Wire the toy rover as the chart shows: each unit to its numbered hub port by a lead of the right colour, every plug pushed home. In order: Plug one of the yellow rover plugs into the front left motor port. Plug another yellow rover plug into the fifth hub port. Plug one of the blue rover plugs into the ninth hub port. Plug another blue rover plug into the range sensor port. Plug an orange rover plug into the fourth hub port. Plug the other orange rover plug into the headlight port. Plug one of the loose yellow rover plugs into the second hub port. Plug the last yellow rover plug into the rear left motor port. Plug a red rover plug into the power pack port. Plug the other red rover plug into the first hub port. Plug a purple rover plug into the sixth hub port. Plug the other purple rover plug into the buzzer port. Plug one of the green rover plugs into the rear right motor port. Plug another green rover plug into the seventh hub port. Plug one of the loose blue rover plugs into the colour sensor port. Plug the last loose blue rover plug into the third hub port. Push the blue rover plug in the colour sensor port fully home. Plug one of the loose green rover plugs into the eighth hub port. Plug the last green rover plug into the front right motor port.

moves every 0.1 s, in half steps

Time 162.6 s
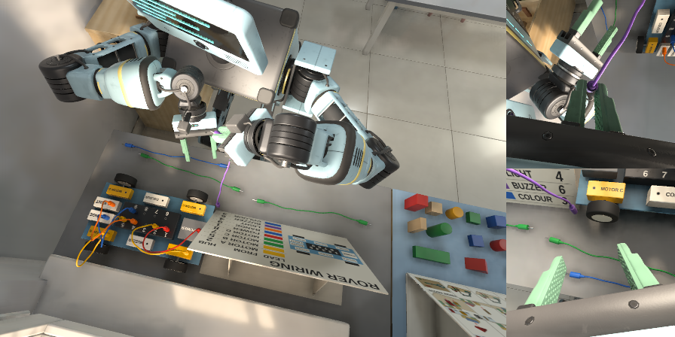C567 R473676332508586449401500484065e390636369 L486628327439567543443501418012e577642316

R591522507500484500500 L498410502507500513500e480464504
R589520507500484500500 L498404502509500515500e483460507
R584518504500484500500 L497406505511500514500
R564514502500488500500 L496428503509498513500
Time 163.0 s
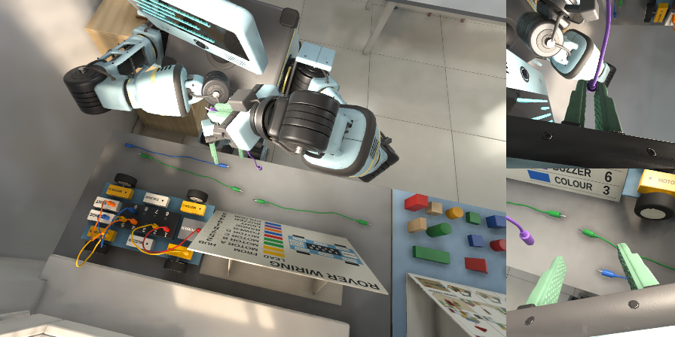C567 R492680334513586450404499473065e406637361 L486607327433557547443501418012e572634317

R541508502500492498500 L496456503505498507500
R519502502 L498478500503500504500
R504500501
hold
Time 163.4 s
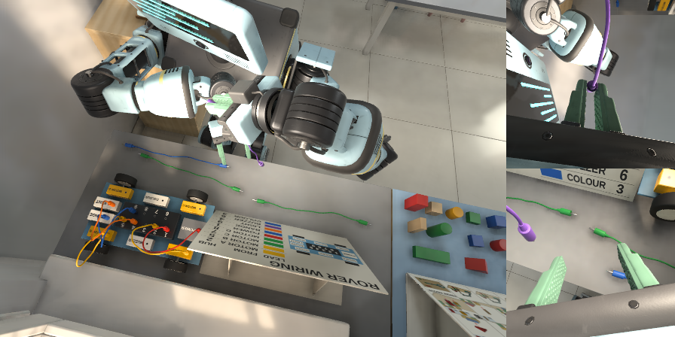C567 R495681334515586451404500471065e410637359 L485603327431555548443501418012e571632317

hold
hold
hold
hold
